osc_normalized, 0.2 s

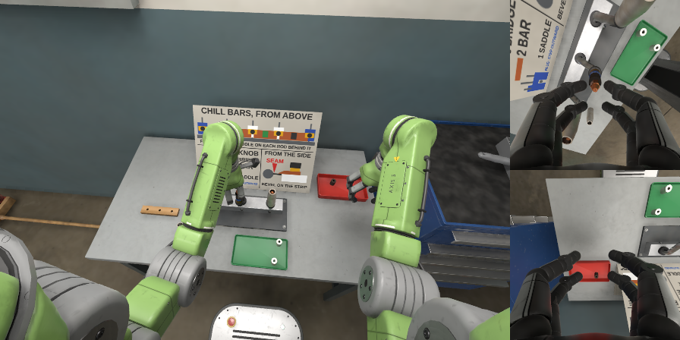R 473 -288 1024, 0 0 -100, -1 100 0, 40, tips 18 -28 147, 18 28 147, -18 28 146, -18 -28 146. L 469 110 982, 0 0 -100, -91 -41 0, 24, tips 19 20 147, 18 -20 146, -18 -19 146, -18 19 146. Base. Head 5 55. Camera 105 6 1639, 57 5 -82, 9 -100 0

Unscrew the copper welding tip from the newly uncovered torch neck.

[0.000, 0.000, 0.000, 0.000, 0.000, 0.000, 0.36, 0.000, 0.000, 0.000, 0.000, 0.000, 0.000, 0.000, 0.000, 0.000, 0.000, 0.000, 0.000, 0.017, 0.004, -0.001, 0.000, 0.001, -0.225, 0.63, 0.000, 0.000, 0.000, 0.000, 0.000, 0.000, 0.000, 0.000, 0.000, 0.000, 0.000, 0.000, 0.000, 0.000, 0.000, 0.000, 0.000]
